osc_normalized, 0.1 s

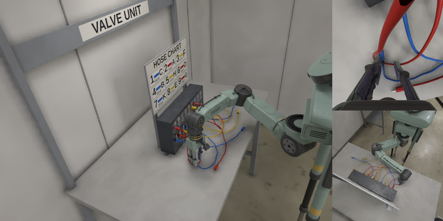R 656 169 32, 1 1 -100, -38 -93 -1, 33. Base. Camera 267 990 934, 46 -70 -54, -87 -48 -11

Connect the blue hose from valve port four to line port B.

[0.008, 0.011, 0.003, -0.005, 0.003, 0.027, 0.44, 0.000, 0.000, 0.000]
